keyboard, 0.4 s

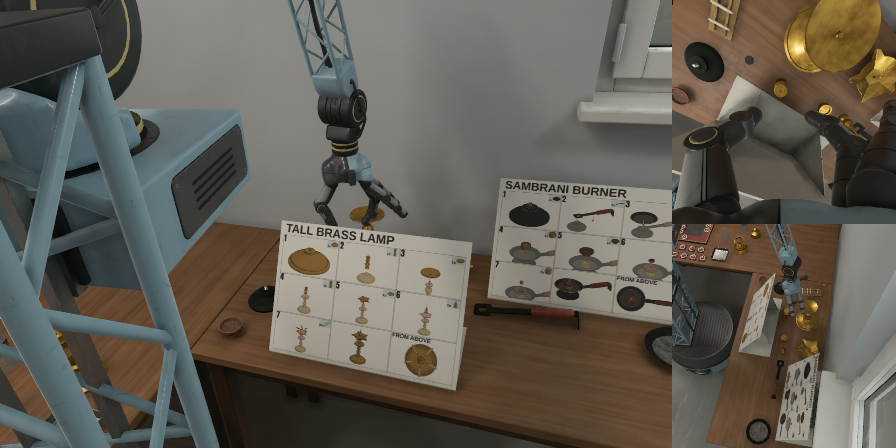R -10 585 1019, 0 100 -1, 98 1 21, 58, tips 0 -42 176, 30 125 157, 0 39 178, -30 125 157. Camera 805, -4 50 86, 100 7 0

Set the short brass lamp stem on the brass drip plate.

> a4 f48 s8 x1
